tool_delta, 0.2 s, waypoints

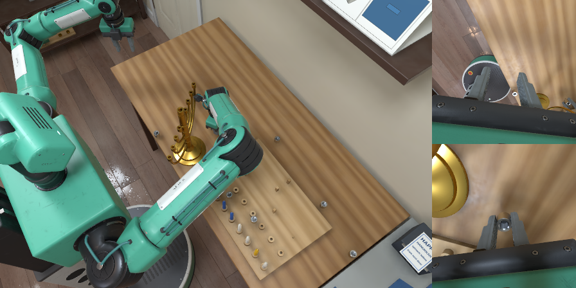R -26 1095 664, 0 100 0, 44 0 90, 22. L -371 862 889, 0 100 0, 100 0 -2, 44. Base. Camera 1146, -3 88 48, 100 3 0

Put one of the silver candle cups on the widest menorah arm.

R501498452500500485491 L500500500500500500500 B500500500
